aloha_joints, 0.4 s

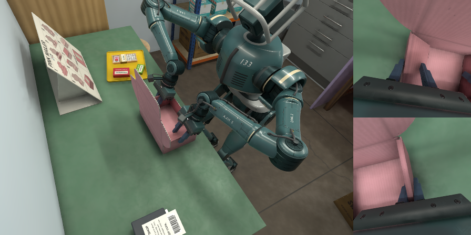R joints 117 31 -124 127 -110 65 -77, 425 -118 27, 44 -3 -90, -7 -100 0, 9. L joints 100 41 -97 123 71 -76 81, 445 101 67, 43 -11 -90, -10 -99 7, 41. Torso joints 260. Base. Camera 767 487 823, -38 -49 -79, -84 54 7
[1.739, 0.714, -1.689, 2.150, 1.244, -1.331, 1.408, 0.38, 2.048, 0.549, -2.157, 2.212, -1.915, 1.136, -1.340, 0.08, 0.260, 0.000, 0.000, 0.000]

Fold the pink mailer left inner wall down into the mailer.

[1.707, 0.663, -1.741, 2.131, 1.166, -1.373, 1.466, 0.23, 2.033, 0.548, -2.167, 2.208, -1.931, 1.126, -1.337, 0.00, 0.259, 0.000, 0.000, 0.000]
